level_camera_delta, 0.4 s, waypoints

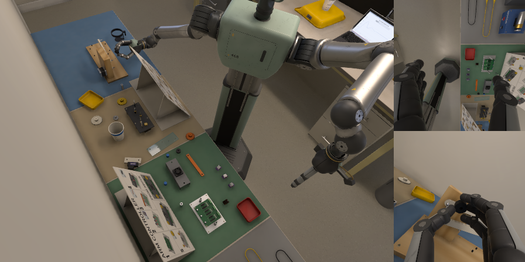R -372 1147 1258, -77 -14 -62, -41 -65 64, 19, tips 0 -16 144, 23 10 145, 0 20 147, -23 8 144. L 465 833 371, 0 100 0, -88 0 -48, 126, tips 0 76 145, 23 -74 147, 0 -74 147, -23 -74 147. Base. Camera 2160, 7 84 53, 100 -8 0

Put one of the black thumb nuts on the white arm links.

R517580488504515474485t500509497i500500500m500484494r500501500 L500500500
